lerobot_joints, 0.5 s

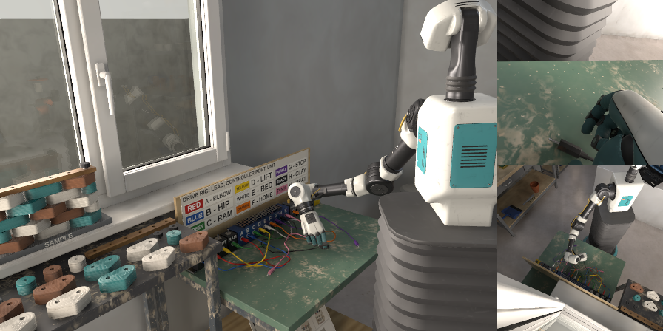R joints 16 35 55 -122 107 61, 309 -355 14, -27 -7 -96, -25 97 0, 19, tips 17 23 107, 17 70 108, 6 44 74, -10 40 66, -22 39 59. Torso joints 346. Base. Camera 362 1042 783, 15 -94 -30, -99 -14 -4
{"j1.pos": 15.6, "j2.pos": 35.2, "j3.pos": 54.8, "j4.pos": -121.8, "j5.pos": 107.2, "j6.pos": 61.3, "grip.pos": 20, "thumb_x.pos": 17.0, "thumb_y.pos": 22.5, "thumb_z.pos": 106.6, "index_x.pos": 17.2, "index_y.pos": 69.8, "index_z.pos": 107.6, "middle_x.pos": 6.4, "middle_y.pos": 43.8, "middle_z.pos": 74.3, "ring_x.pos": -10.0, "ring_y.pos": 40.1, "ring_z.pos": 65.7, "little_x.pos": -21.5, "little_y.pos": 38.8, "little_z.pos": 59.5, "t1.pos": 346.3, "forward.pos": 0.0, "left.pos": 0.0, "turn_left.pos": 0.0}

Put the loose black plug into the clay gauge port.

{"j1.pos": 15.8, "j2.pos": 34.3, "j3.pos": 51.5, "j4.pos": -123.2, "j5.pos": 105.0, "j6.pos": 58.7, "grip.pos": 10, "thumb_x.pos": 17.8, "thumb_y.pos": 27.7, "thumb_z.pos": 106.7, "index_x.pos": 18.4, "index_y.pos": 60.3, "index_z.pos": 107.7, "middle_x.pos": 6.4, "middle_y.pos": 43.9, "middle_z.pos": 73.7, "ring_x.pos": -10.0, "ring_y.pos": 40.2, "ring_z.pos": 65.8, "little_x.pos": -21.4, "little_y.pos": 39.4, "little_z.pos": 59.2, "t1.pos": 346.3, "forward.pos": 0.1, "left.pos": -0.1, "turn_left.pos": 0.0}
